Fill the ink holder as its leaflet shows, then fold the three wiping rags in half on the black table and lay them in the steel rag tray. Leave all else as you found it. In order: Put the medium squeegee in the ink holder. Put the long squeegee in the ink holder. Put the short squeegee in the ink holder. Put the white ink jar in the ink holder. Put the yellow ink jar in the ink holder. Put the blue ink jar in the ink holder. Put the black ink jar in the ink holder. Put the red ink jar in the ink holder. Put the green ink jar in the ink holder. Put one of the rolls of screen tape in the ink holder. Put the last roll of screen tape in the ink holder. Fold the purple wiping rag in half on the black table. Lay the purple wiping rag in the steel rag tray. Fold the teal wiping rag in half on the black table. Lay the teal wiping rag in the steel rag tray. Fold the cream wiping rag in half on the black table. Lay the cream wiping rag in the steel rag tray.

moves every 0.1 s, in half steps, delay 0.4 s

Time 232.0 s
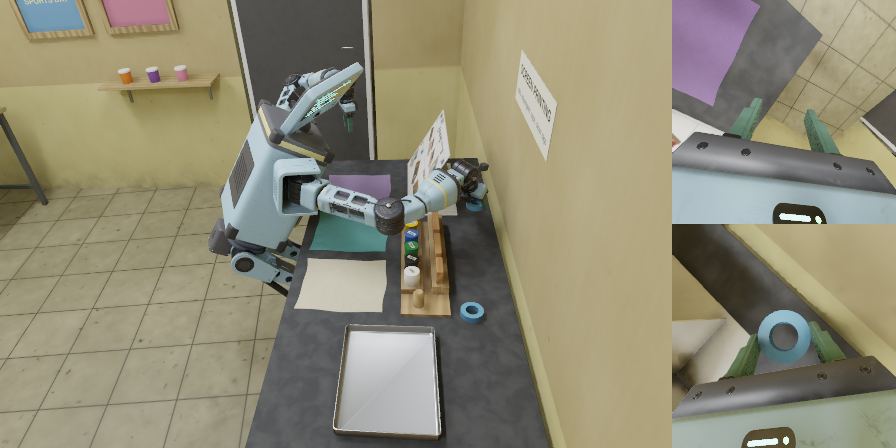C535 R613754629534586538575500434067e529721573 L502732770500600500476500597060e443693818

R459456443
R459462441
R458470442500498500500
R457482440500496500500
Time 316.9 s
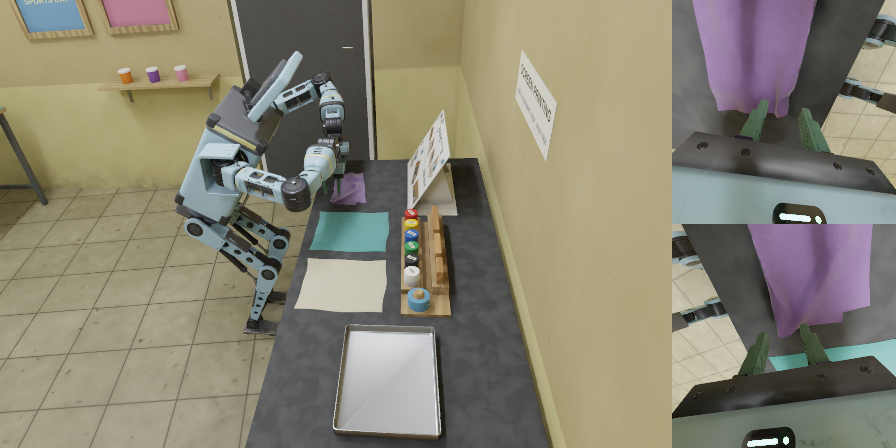C535 R480764684500600499599500486043e452718613 L486765732499600501401499514043e477691806

R497512504 L494510501
hold
hold
hold
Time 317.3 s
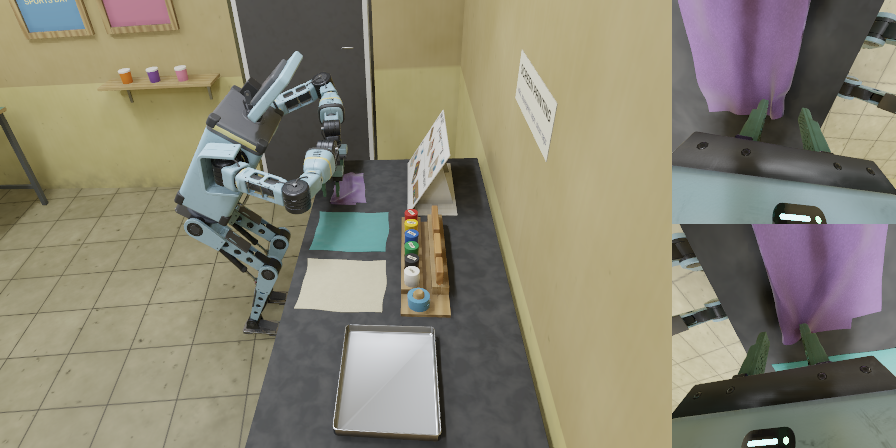C535 R478768686500600500599500486043e452721614 L484768733499600501401499514043e477692807

R500504500 L500504500
R500512500 L500512500
R500516500 L500518500
R500518500 L500520500
R500516500 L500518500
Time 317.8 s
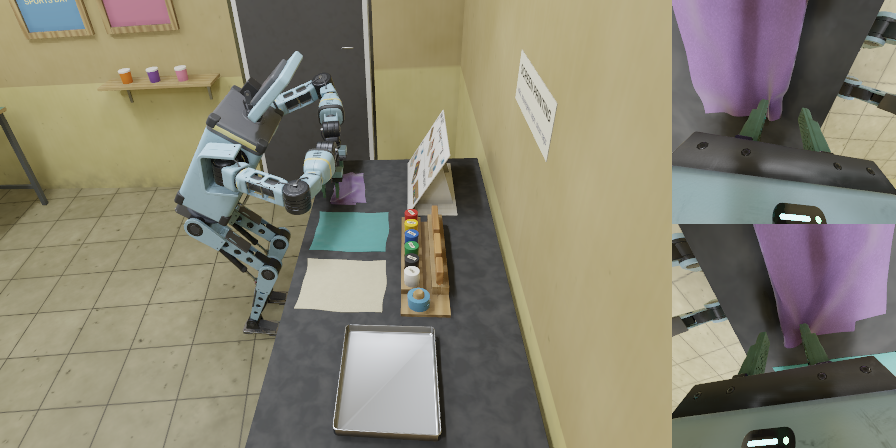C535 R478769686500600500599500486043e452722614 L483769733499600501401499514043e477693807

R500510500 L500512500
R500506500 L500506500
R500506500 L500506500
R500506500 L500508500
